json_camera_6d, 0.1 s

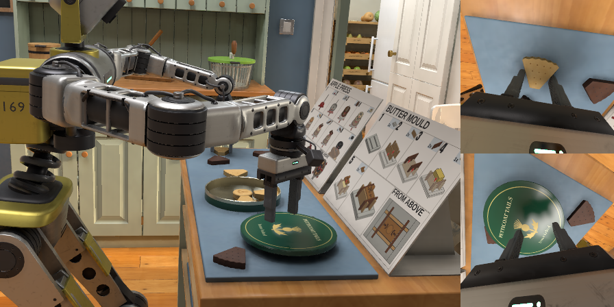R 102 115 1041, -5 96 27, -71 15 -68, 60. L -29 -17 1718, -5 96 26, 100 4 2, 49. Base. Camera 471, 5 -96 -26
{"right": {"position": [0.102, 0.115, 1.041], "rotation": [0.699, 0.222, -0.680, -0.714, 0.154, -0.683], "gripper": 0.060}, "left": {"position": [-0.029, -0.017, 1.718], "rotation": [-0.012, -0.265, 0.964, 0.999, 0.044, 0.024], "gripper": 0.049}, "base": [0.000, 0.000, 0.000]}

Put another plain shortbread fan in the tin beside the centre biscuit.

{"right": {"position": [0.102, 0.115, 1.041], "rotation": [0.699, 0.222, -0.680, -0.714, 0.154, -0.683], "gripper": 0.060}, "left": {"position": [-0.027, -0.032, 1.710], "rotation": [-0.012, -0.265, 0.964, 0.999, 0.043, 0.024], "gripper": 0.045}, "base": [0.000, 0.000, 0.000]}
